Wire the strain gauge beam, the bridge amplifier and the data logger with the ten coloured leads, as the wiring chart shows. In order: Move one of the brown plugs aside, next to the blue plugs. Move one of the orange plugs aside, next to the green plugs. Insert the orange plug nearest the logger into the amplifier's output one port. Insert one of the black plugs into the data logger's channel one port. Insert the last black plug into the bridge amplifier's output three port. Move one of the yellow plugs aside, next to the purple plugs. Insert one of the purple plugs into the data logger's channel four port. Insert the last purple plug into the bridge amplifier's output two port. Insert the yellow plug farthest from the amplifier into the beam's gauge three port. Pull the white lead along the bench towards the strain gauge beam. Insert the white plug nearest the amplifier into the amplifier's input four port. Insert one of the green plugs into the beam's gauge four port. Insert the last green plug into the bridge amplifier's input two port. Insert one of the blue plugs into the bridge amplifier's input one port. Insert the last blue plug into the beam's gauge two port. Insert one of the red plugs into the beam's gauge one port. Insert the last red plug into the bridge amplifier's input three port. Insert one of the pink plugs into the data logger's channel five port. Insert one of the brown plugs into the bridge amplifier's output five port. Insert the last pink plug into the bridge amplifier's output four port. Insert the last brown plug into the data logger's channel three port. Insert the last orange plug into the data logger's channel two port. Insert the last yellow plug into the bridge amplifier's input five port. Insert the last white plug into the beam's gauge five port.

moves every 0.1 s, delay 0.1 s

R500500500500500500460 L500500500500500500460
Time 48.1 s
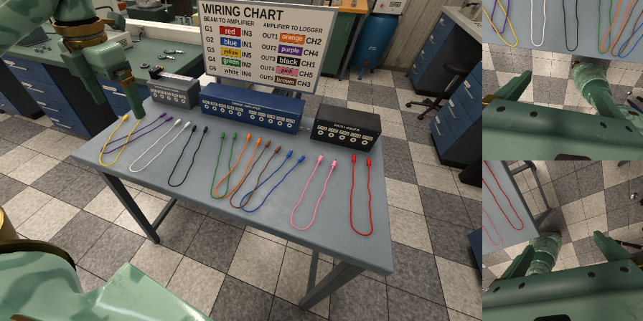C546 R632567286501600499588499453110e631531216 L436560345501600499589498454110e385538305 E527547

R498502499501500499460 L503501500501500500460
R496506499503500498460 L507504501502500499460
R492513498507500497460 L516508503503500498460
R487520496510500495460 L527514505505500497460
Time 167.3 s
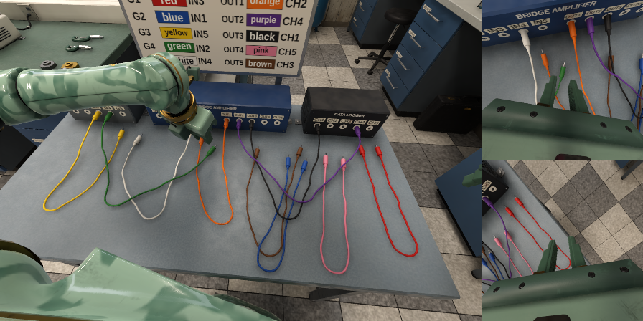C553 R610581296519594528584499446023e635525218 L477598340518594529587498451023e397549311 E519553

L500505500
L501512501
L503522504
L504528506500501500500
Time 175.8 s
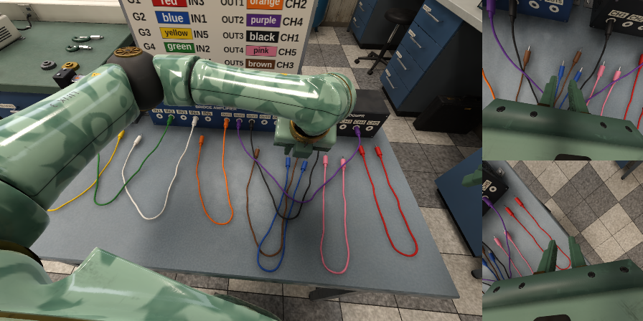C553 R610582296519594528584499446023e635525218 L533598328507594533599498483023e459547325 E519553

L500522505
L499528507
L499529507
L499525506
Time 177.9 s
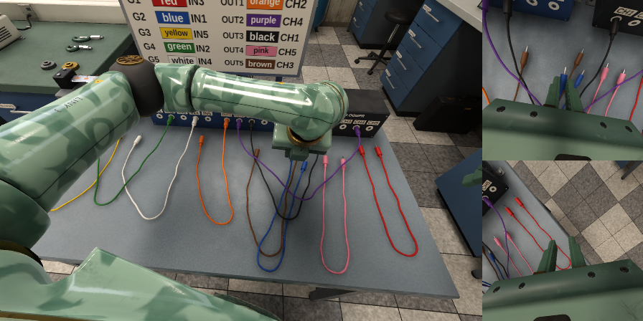C553 R610581296519594528584499446023e635525218 L533600330508594534599498483012e458548325 E519553

L497450518500498500500e498471502
L496452528
L493454533500499500500
L485457534500499500500
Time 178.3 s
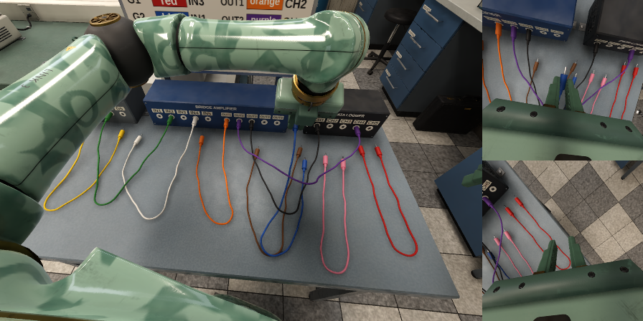C553 R610582296519594528584499446023e635525218 L532579336507594534599498485012e457535326 E519553

L476459532500498500500
L465464527
L457470521e466489501
L452476516500499501500
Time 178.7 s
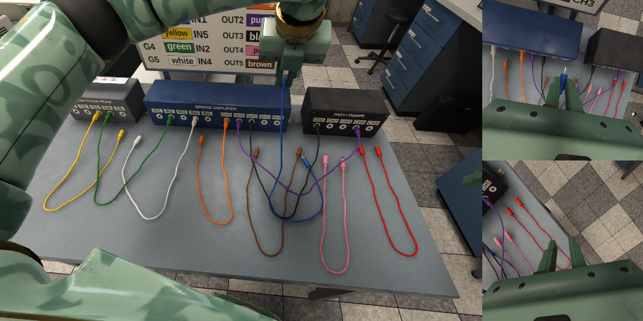C553 R610582296519594528584499446023e634525218 L522562350506594533599498487012e449526326 E519553

L448480513500498501500
L446484511
L446486510500498500500
L449488509e459501490
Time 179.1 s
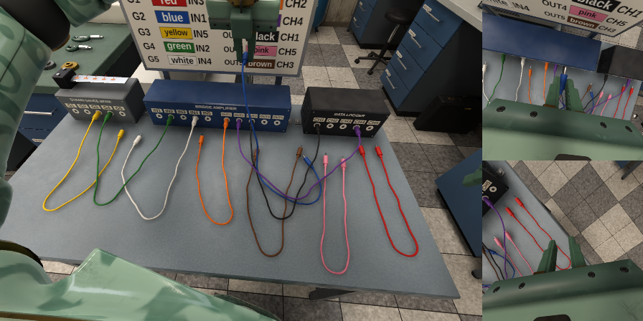C553 R610581296519594528584499446023e635525218 L500553356506594534599498488012e430522325 E519553

L454489507e466502490
L463491505500499501500e474501491
L472492504
L481494503500499501500
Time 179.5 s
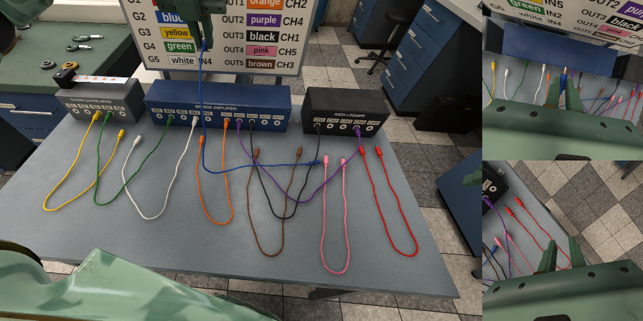C553 R610581296519594528584499446023e635525218 L481548359506594534599498490012e415523321 E519553

L488496502
L494498500
hold
hold
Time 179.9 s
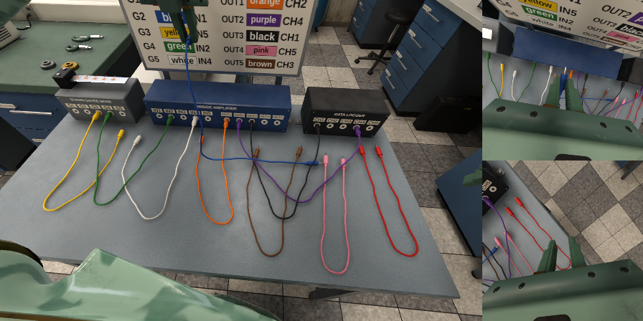C553 R610581296519594528584499446023e635525218 L475546360505594534600498491012e411522319 E519553

L500500500
hold
hold
hold
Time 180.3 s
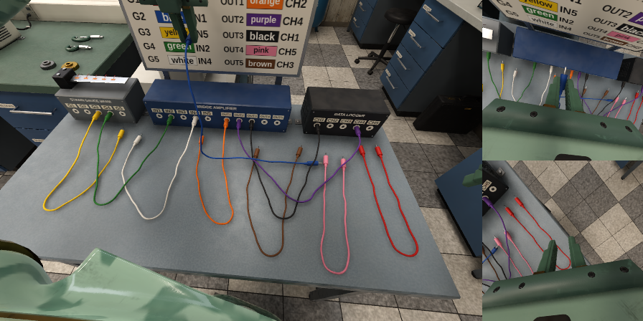C553 R610581296519594528584499446023e635525218 L475546360504594534600499491012e411522319 E519553

hold
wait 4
L495499498
L487499495
L475499492
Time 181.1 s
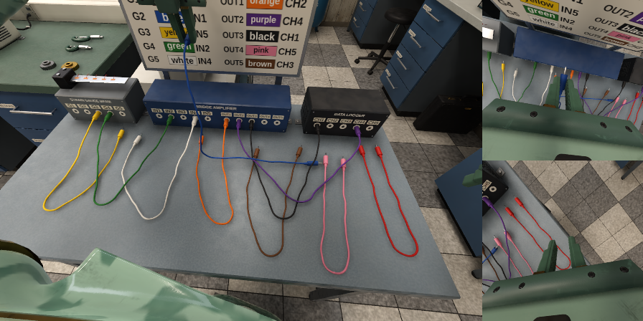C553 R610581296519594528584499446023e634525218 L474546360504594534600499491012e410523318 E519553

L465500489499500500500
L456502487
L452505485
L451511485498500500500
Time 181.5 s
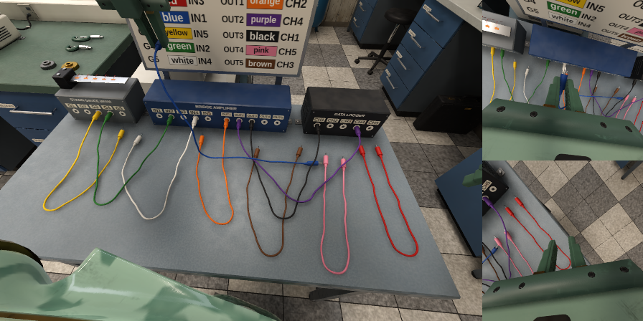C553 R610581296519594528584499446023e635525218 L458547355505594534600498491012e398524312 E519553

L454518486
L459530490
L468540493499500501500
L479548497
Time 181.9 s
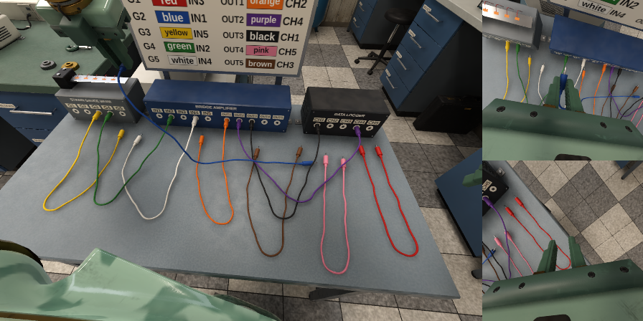C553 R610581296519594528584499446023e635525218 L440557350505595532600498491012e383531298 E519553

L490552500499500500500
L499553503499500500500
L503553505
L504551506500500500500
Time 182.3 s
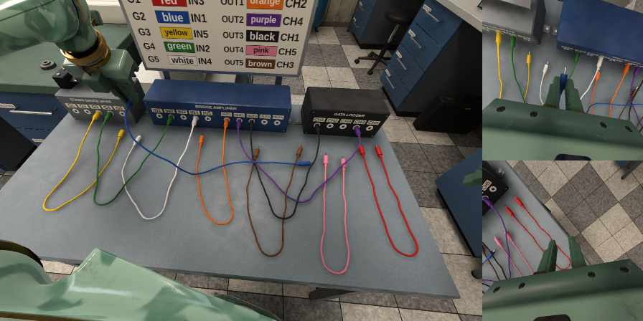C553 R610581296519594528584499446023e635525218 L436579351504595530600499491012e378536291 E519553

L503548506
L502543507
L502537510500500500500
L502527513
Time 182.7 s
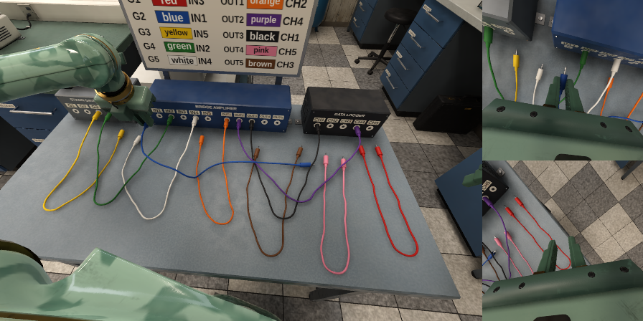C553 R610581296519594528584499446023e635525218 L437599354504595530600499491012e379541293 E519553

L502516515
L502507513
L501502509
L501500505
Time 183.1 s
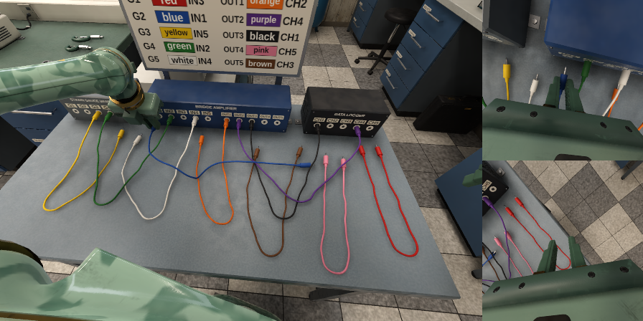C553 R610581296519594528584499446023e635525218 L437606359504595530600499491012e382544297 E519553

hold
hold
hold
L499499504
L499500508501500499500
